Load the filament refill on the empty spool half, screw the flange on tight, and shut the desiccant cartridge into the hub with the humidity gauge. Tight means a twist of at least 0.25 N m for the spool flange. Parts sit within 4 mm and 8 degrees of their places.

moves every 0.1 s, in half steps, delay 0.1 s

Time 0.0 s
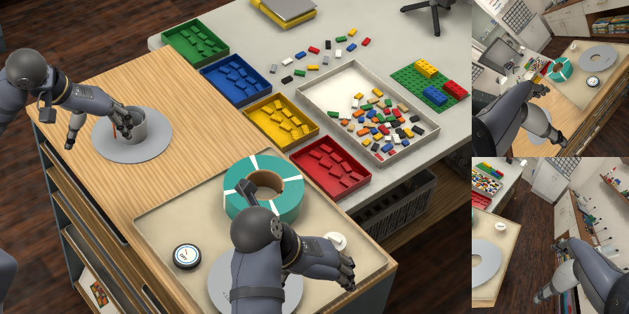C548 R531761416500600500595500530096t515488623i521606624m504606625r487607622l472604602e503740332 L433771504500600500405500470096t515512623i521394624m504394625r487393622l472396602e364786502

hold
L501508502
L502520506m500501500r500501500e490512493
L504536512500498500500e476518485
L505552519t500499500i500501500l500501500e465520477
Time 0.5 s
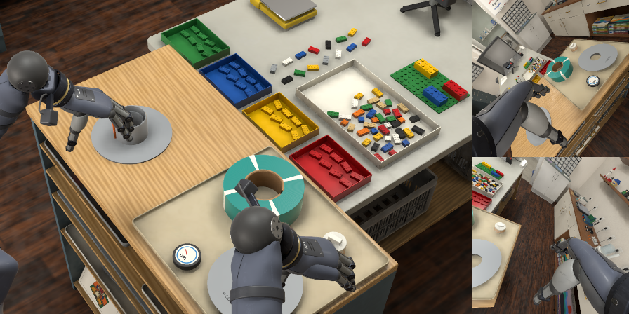C548 R531761416500600500595500530096t515488623i521606624m504606625r487607622l472604602e503740332 L434774505500600500405500470096t515512623i521394624m504394625r487394622l472396602e363788502

L509572526500496500500t500497501i500502501r500501500e461530469
L514588532t500491502i500505501m500503500
L522596536500496500500t500493502i500503501l500502501
L526600538502494499500t500498500m500502500r500501500
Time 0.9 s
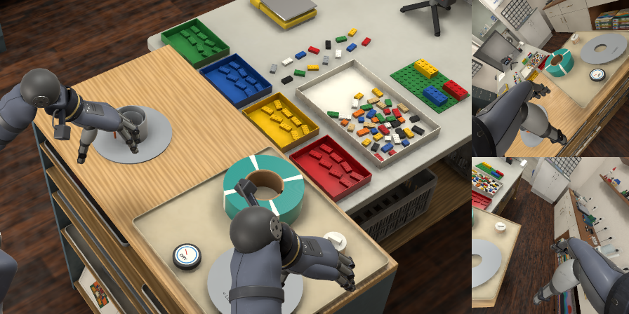C548 R531761416500600500595500530096t515488623i521606624m504606625r487607622l472604602e503740332 L436790511500600499405499467094t515506625i521399625m504396625r487395622l472397602e356794496

L528590534502494499500t500504499i500499500l501502502
L531574527502494499500t500504499m500501500r500502500l501502501
L535554523502494499500
L539536521502492499500t500499500i500501500m500501500r500502500l499500500e510488513
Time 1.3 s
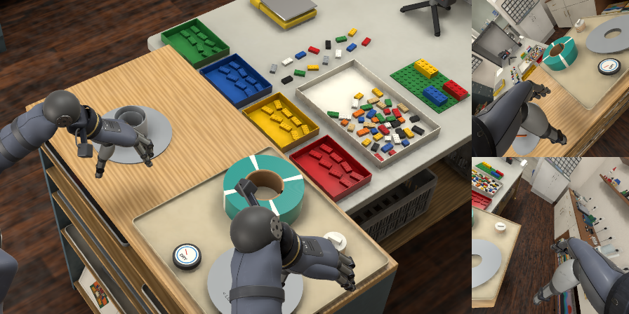C548 R531761416500600500595500530096t515488623i521606624m504606625r487607622l472604602e503740332 L442808518500600500407500463096t515508624i521398625m504398625r488397622l473400604e354800491

L545518519502482499500m500501500l499499500
L549508515500470500500
L555502513500462500500i500501500m500501500r500501500l500501501
L561498511502460499500t500499500l500499499
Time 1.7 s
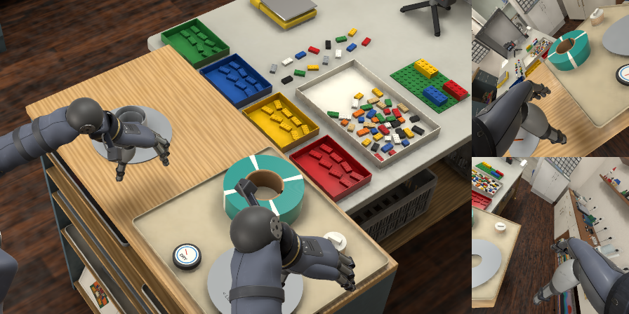C548 R531761416500600500595500530096t515488623i521606624m504606625r487607622l472604602e503740332 L452812521499600500414499449093t515507624i521399625m504399625r488398622l472399604e358796496

L561496511500464497500t500496501i500502500m500501500r500502500l500501501
L559498511500468497500t500499500i500501500m500502500
L556500510500468500500t500499500m500501500r500502500e556458530
L553500513500468500500t500496500i500502500m500501500e571502514
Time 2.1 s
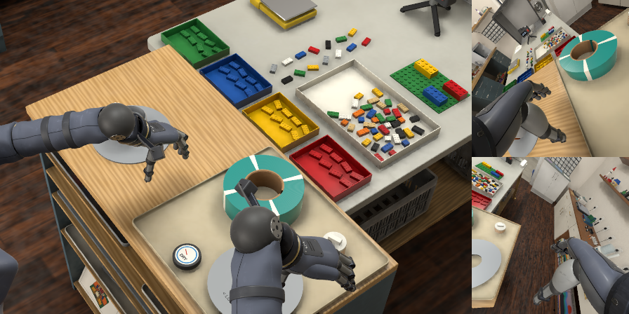C548 R531761416500600500595500530096t515488623i521606624m504606625r487607622l472604602e503740332 L465812524500600500430500428089t515505625i521401626m504400625r488400622l472401605e368784504

L554502514502468499500t499500500i500501500m500501500
L564504514502468499500t500498500r500501500l500501501
L572500518500464500500t500501500m500502500
L576498520500462500500t500498500i500501500m500501500r500502500l501502501
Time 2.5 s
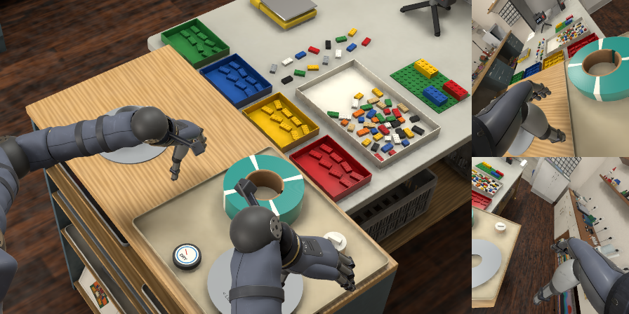C548 R531761416500600500595500530096t515488623i521606624m504606625r487607622l472604602e503739332 L478812528500600500450500413086t515503625i521402626m504401625r488401621l472401605e385789505

L575498518502462499500t500493501i500504501m500502500
L571500516502462499500t500498500i500501500m500501500r500502500
L565500516500460500500t500493500i500503500m500503500
L564500514500460500500t500501499i500498499m500501500r500501500l500501500
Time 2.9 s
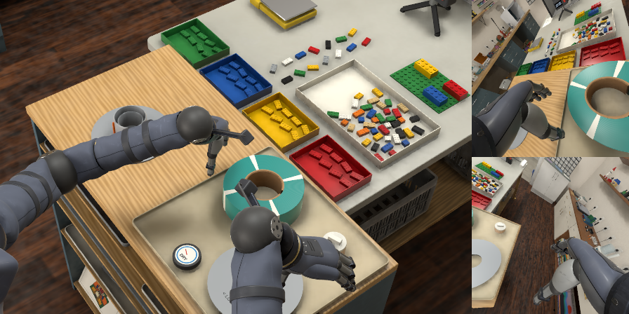C548 R531761416500600500595500530096t515488623i521606624m504606625r487607622l472604602e503739332 L493812532500600499477499403080t515499625i521405626m504403625r488403621l473403606e410793500

L561500511502462499500t500494500i500502500m500503500r500501500
L557502509502462499500t500504500i500501500m500501500r500501500l500501500
L553506507500462500500t500504500i500501500m500501500r500501500
L545506506501468502500r500501500l500500501
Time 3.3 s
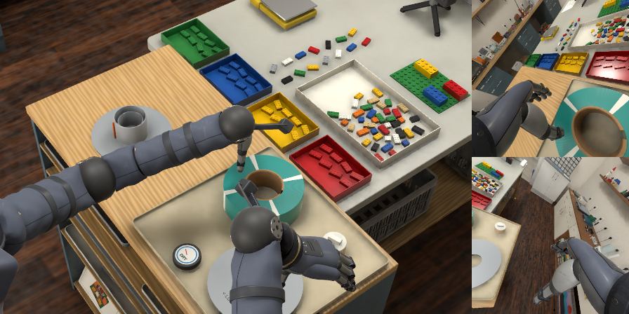C548 R531761416500600500595500530096t515488623i521606624m504606625r487607622l472604602e503739332 L506812534500600499506499400077t515498625i521406626m504405625r488404621l473404606e430790493

L536506505503474500500
L527506502502480499500
L518504501500486500500
L510502500500492500500
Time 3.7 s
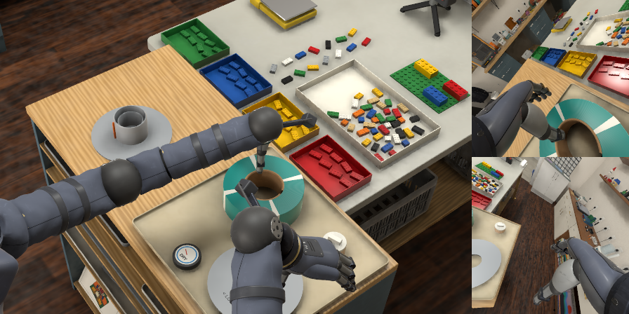C548 R531761416500600500595500530096t515488623i521606624m504606625r487607622l472604602e503739332 L514813535500600500524500403080t515500625i521406626m504405625r488405621l473404607e444783485

hold
hold
hold
L497506500r500501500l500501501
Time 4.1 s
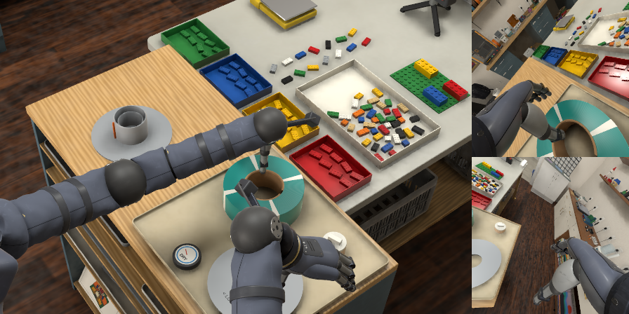C548 R531761416500600500595500530096t515488623i521606624m504606625r487607622l472604602e503739332 L514813535500600500527500404080t515501625i521406626m504405625r488405621l473404607e446781484

L497514500t500494500i500503500m500502500r500504500l500503501
L494526499t500498500m500504500l499500500
L493536498t500494500i500503500m500503500r500504500l500503501
L493542498t501482500i500510501m500506500
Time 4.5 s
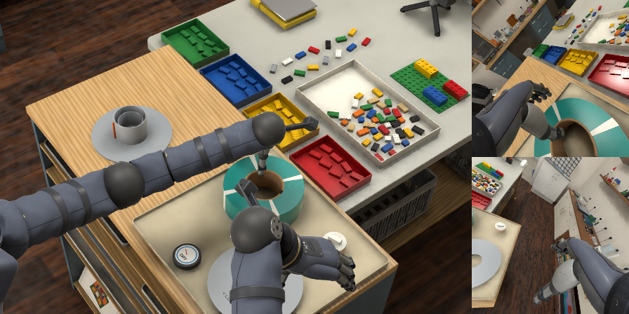C548 R531761416500600500595500530096t515488623i521606624m504606625r487607622l472604602e503739332 L514817535500600500527500404074t515497625i521408625m504408625r488409621l473408608e445783484

L496540498t500499500i500501500m500501500r500503500
L497532500t500492500i500506500m500505500l499499500
L500520500t499507499i500499499m500501500
L500510500
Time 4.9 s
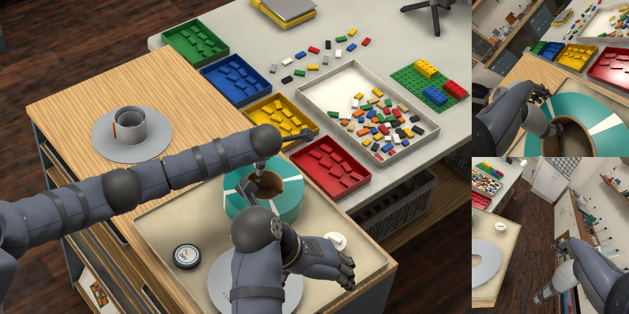C548 R531761416500600500595500530096t515488623i521606624m504606625r487607622l472604602e503739332 L513825535500600500527500404060t515488625i521414626m504413625r488412621l473411609e444787483

hold
Lt500502500i500499500
Lt500495500i500505500m500504500r500504500l500503500
Lt500494500m500505500r500505500l500504500
Li500505500m500505500r500505500l500504500
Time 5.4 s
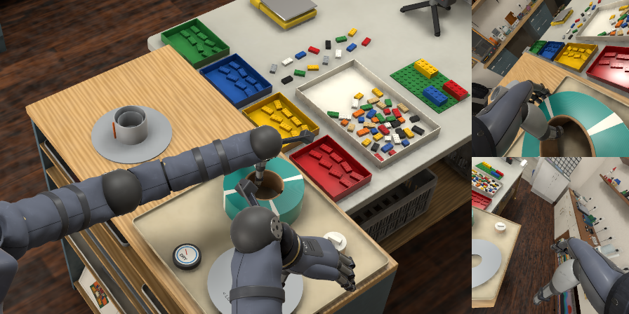C548 R531761416500600500595500530096t515488623i521606624m504606625r487607622l472604602e503739332 L513826535500600500527500404064t515493624i521414625m504413625r488413621l472411609e444787483

Lt500495500i500505500m500505500r500505500l500505500
Lt500496500i500505500m500505500r500505500l500505500
Lt500496500i500505500m500505500r500505500l500505500
Lt500496500i500505500m500505500r500505500l500504500
